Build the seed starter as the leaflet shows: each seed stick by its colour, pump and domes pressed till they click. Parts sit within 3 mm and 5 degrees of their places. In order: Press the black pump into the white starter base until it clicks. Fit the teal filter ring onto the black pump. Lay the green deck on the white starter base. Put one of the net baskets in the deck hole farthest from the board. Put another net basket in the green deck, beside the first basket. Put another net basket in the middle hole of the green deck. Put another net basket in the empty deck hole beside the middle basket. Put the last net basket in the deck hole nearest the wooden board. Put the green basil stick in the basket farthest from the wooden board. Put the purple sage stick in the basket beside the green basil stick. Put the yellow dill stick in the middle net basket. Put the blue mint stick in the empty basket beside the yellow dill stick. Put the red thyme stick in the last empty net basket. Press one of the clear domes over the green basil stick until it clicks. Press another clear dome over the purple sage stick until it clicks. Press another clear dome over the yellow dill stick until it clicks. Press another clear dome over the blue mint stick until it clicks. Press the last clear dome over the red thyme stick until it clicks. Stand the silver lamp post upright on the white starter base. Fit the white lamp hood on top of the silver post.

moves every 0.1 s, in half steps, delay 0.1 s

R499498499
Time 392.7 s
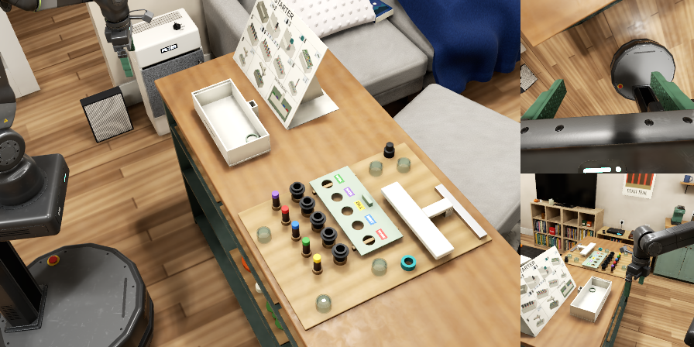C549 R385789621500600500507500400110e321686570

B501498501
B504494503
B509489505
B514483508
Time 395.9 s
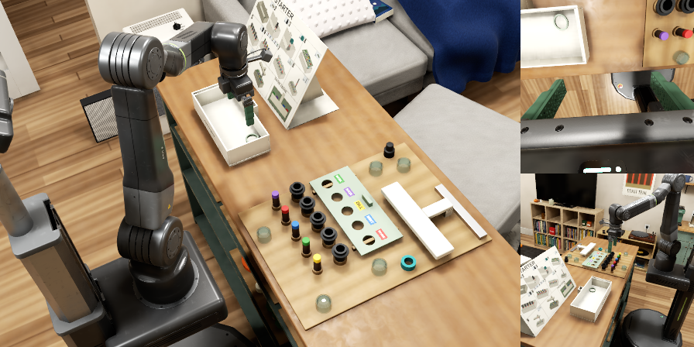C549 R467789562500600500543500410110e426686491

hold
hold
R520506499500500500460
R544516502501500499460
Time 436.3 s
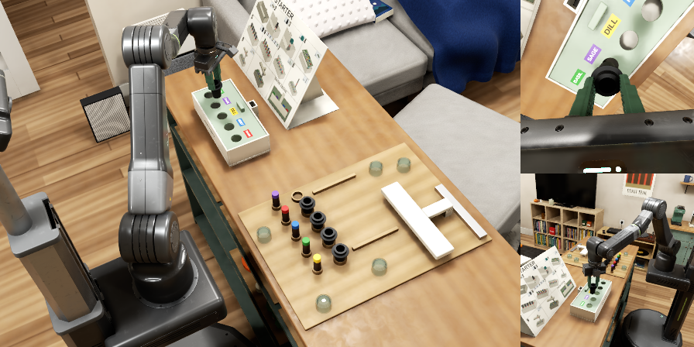C549 R442817625501600500456500410031e421718543

R461524556
R480532528
R495526506501500501500
R499512499
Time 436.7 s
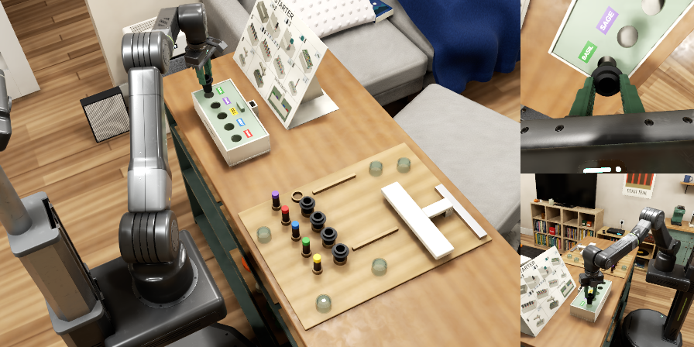C549 R435823636500600500457500410031e417728551

hold
R500498497
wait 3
R501496499
hold
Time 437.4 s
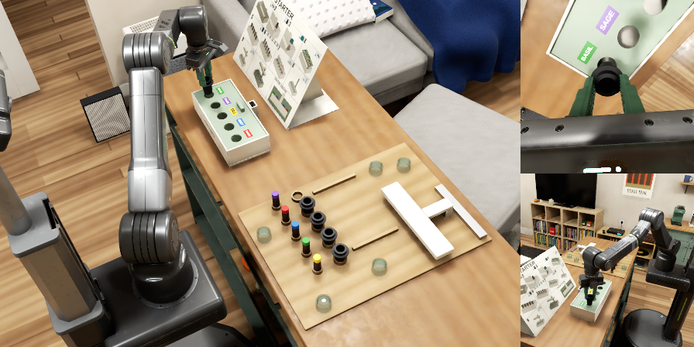C549 R435824636500600500457500410031e417729552

R501498496
hold
hold
R499506499
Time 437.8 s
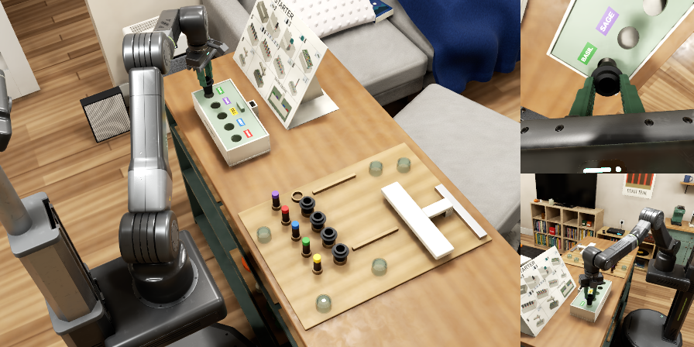C549 R435824635500600500457500410031e417729552

R499516499
R499536499
R500550497
R500550497
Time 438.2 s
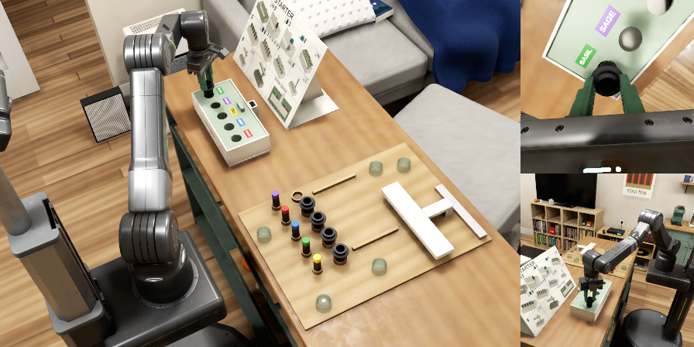C549 R435830636500600500457500410031e417731553

R500538497
R500520497
hold
hold
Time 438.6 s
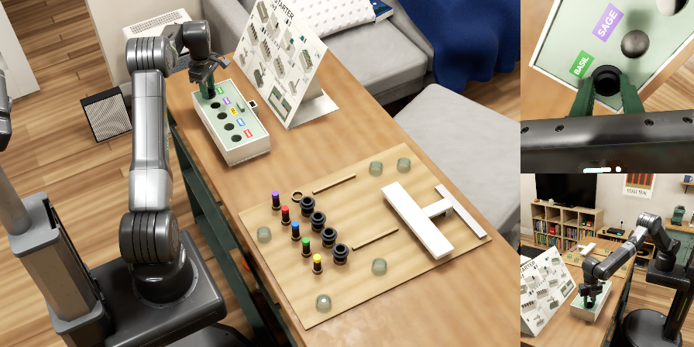C549 R435837636500600500457500410031e417735555

R500498497500500500514
R500498497500500500509
hold
hold
R499486499
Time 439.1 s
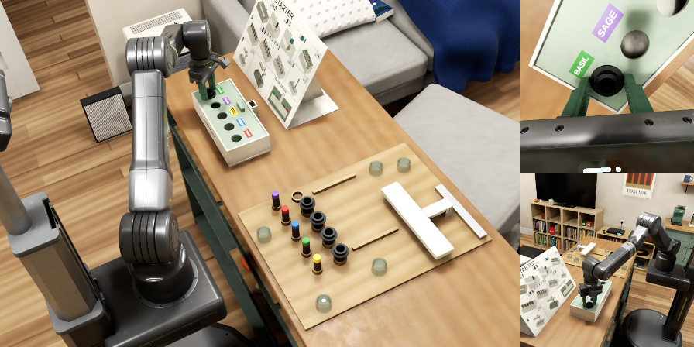C549 R435837636500600500457500410040e417735555

R499462499
R509448481500496500500
R530450452500490500500
R547462426500484500504
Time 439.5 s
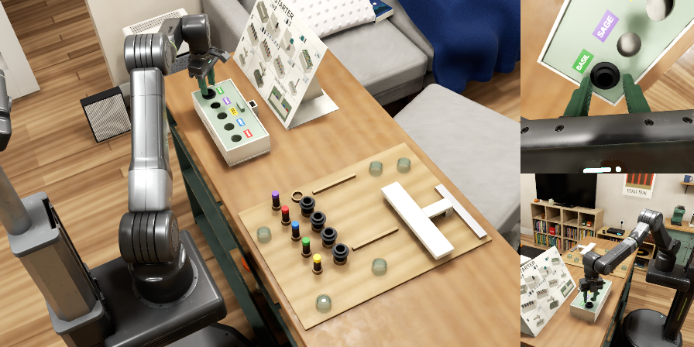C549 R437829633500600500459500409040e418731553

R553482413500480500500
R556498408500480500500
R557504406500480500500
R557504406500480500500
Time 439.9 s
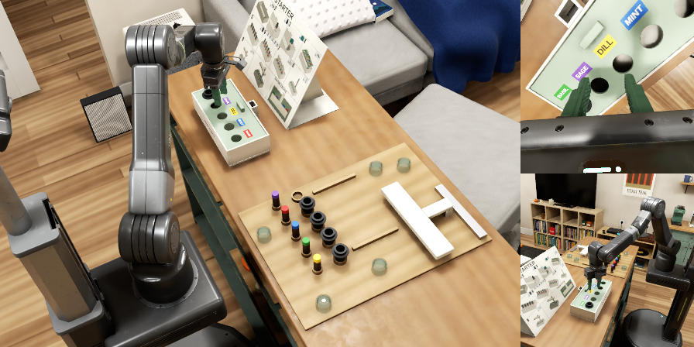C549 R449826614500600500472500404044e423717542

R558504407500480500500
R558504407499480499500
R557504406499480499500
R557504406500480500500
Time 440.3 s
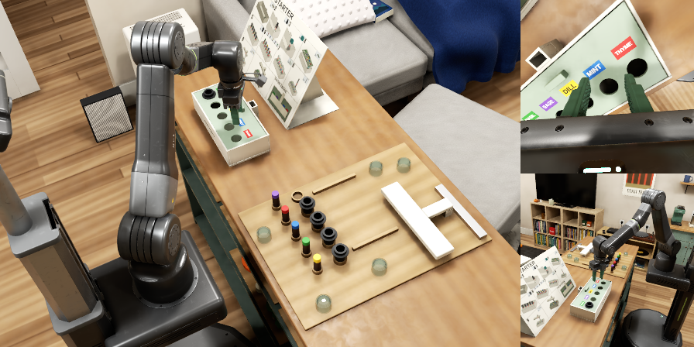C549 R462828594500600500488500401044e430708532

R557504406500480500500
R558504407499480499500
R558504407499478499500
R557504406499480499500
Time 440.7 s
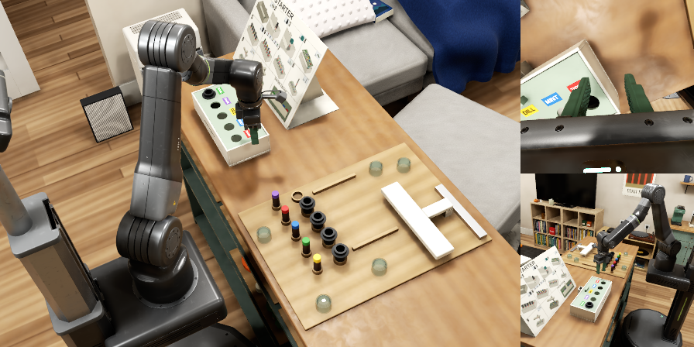C549 R475829573500600500504500400044e437703523

R557504406500480500500
R557504406500480500500
R558504405499480499500
R558504405499480499500
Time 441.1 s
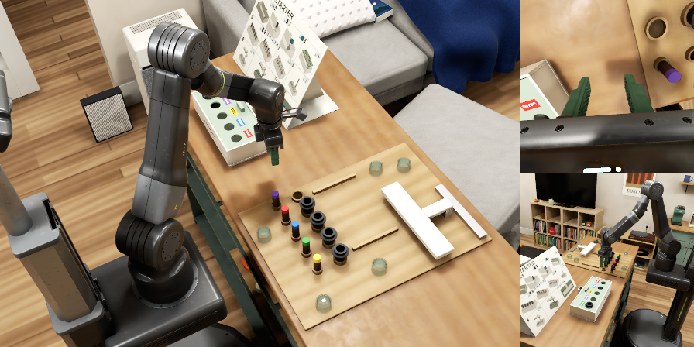C549 R487830553499600501519501402044e445699514

R558504407499480499500
R557506409499480499500
R554508409500480500500
R547514424500484500500
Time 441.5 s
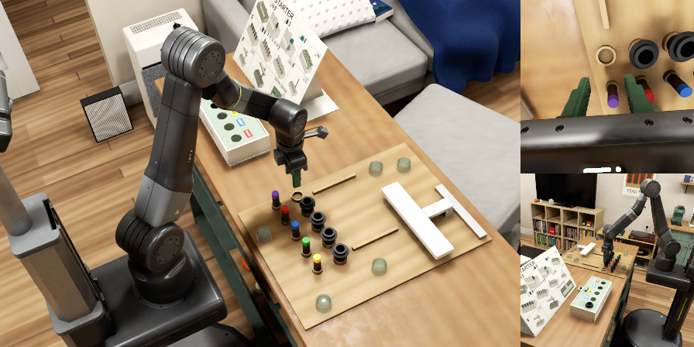C549 R500832533500600500535500406044e453698506

R531520450499490499500
R514518475499494499500
R504508490
hold
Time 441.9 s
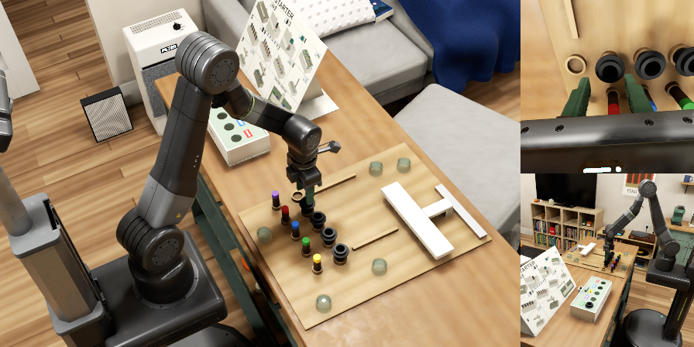C549 R506835523499600500541500409044e460699502

hold
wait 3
R497500500
hold
hold
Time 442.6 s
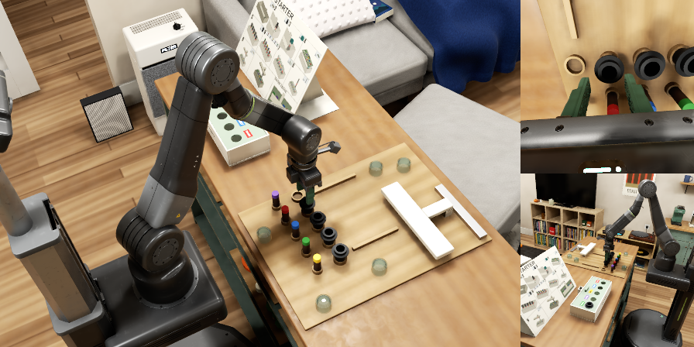C549 R506836523500600500541500409044e460700503

hold
R503508497
R507518495
R507524495
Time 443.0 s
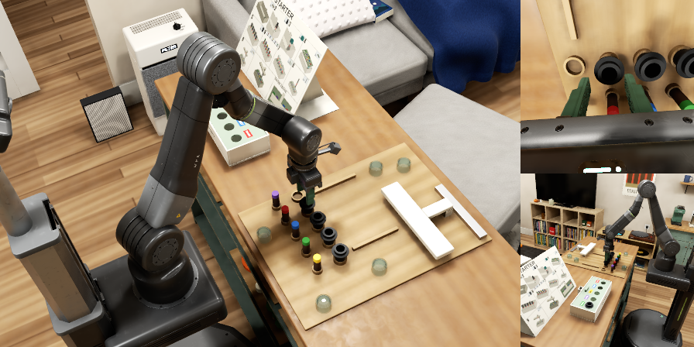C549 R507837523500600500541500409044e460700503

R503524497
R499520499
R497514497
R499508499
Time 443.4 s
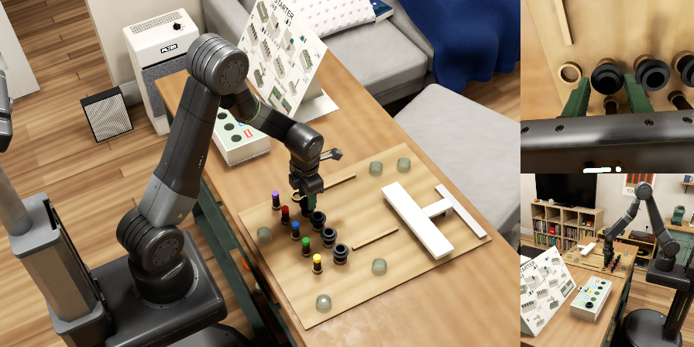C549 R508842523500600500541500409044e464703505

R499502499
hold
R499498499500500500460
R499498499500500500460
R499498499500500500460
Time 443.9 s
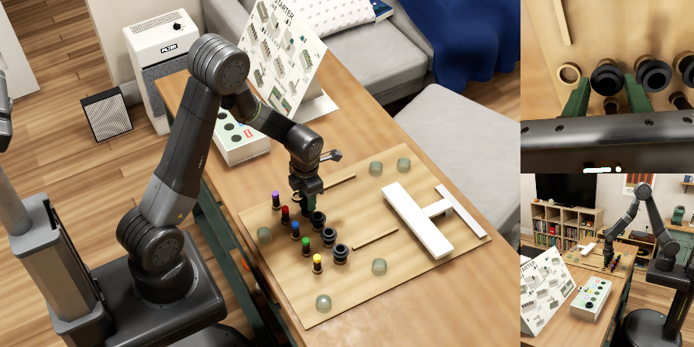C549 R507843523500600500541500409044e465704506

R499498499500500500460
R499500499500500500490
R499500499501500499490
R499494499501500499490
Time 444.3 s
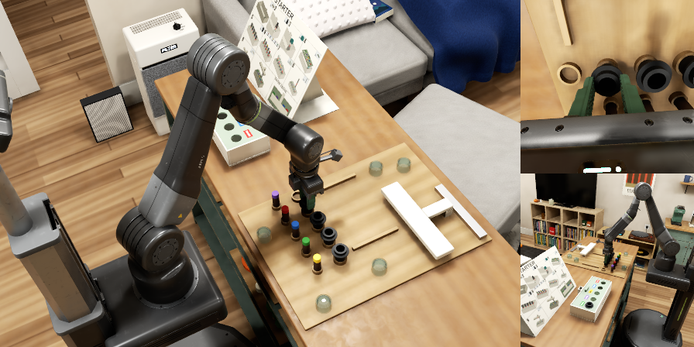C549 R507843523500600500541500409032e465704506

R499472499500500500500
R496448502
R482438524
R465442549
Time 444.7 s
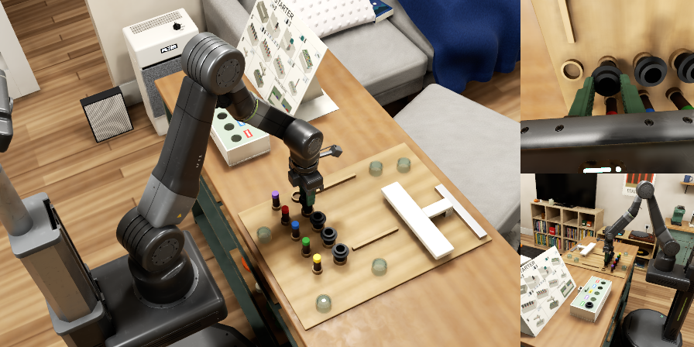C549 R507837523500600500541500409032e461700503

R452460569
R445476580
R444482584
R442486583
